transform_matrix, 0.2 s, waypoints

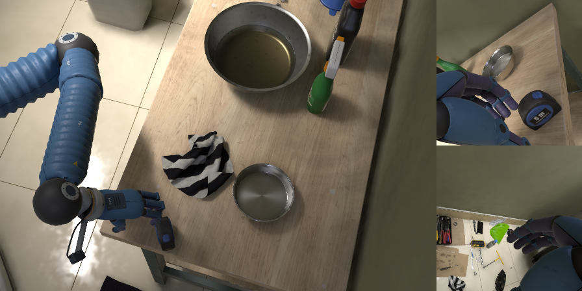R 689 103 1107, 0 0 -100, 100 0 0, 116, tips 15 -27 139, 23 111 142, 6 111 142, -11 111 137. L 403 715 985, 2 8 -100, -21 -97 -8, 66, tips 15 0 143, 23 -82 142, 6 -82 142, -10 -83 137. Camera 746 693 2107, -35 22 -91, 47 88 4
right matrix: -0.001 1.000 -0.002 0.689 1.000 0.001 -0.002 0.103 -0.002 -0.002 -1.000 1.107; gripper: 0.116; thumb: 0.015 -0.027 0.139; index: 0.023 0.111 0.142; middle: 0.006 0.111 0.142; ring: -0.011 0.111 0.137
left matrix: 0.978 -0.209 0.018 0.403 -0.210 -0.974 0.083 0.715 0.001 -0.085 -0.996 0.985; gripper: 0.066; thumb: 0.015 0.000 0.143; index: 0.023 -0.082 0.142; middle: 0.006 -0.082 0.142; ring: -0.010 -0.083 0.137

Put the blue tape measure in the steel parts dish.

right matrix: -0.001 1.000 -0.002 0.688 1.000 0.001 -0.001 0.103 -0.001 -0.002 -1.000 1.106
left matrix: 0.977 -0.210 0.019 0.401 -0.211 -0.974 0.083 0.714 0.001 -0.086 -0.996 0.980; middle: 0.006 -0.081 0.142
